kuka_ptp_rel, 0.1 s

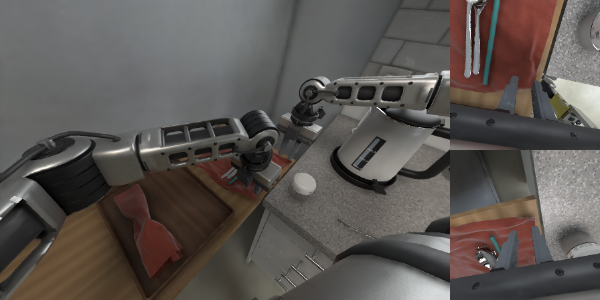R joints 101 74 -117 101 -80 73 -89, 393 -362 42, -7 16 -99, -92 -40 0, 22. L joints 78 -18 -92 77 -105 83 29, 324 -198 42, 5 -11 -99, -92 -40 0, 23. Torso joints 474. Base. Head -22 45. Camera 115 -30 440, 66 -27 -71, -37 -93 0

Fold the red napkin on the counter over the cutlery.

R: PTP_REL {A1 0.28, A2 -0.30, A3 -0.91, A4 0.00, A5 -0.33, A6 -0.70, A7 0.22}
L: PTP_REL {A1 -0.15, A2 0.04, A3 -0.43, A4 0.32, A5 -0.41, A6 -0.15, A7 0.39}
SET_torso({t1 1.0})
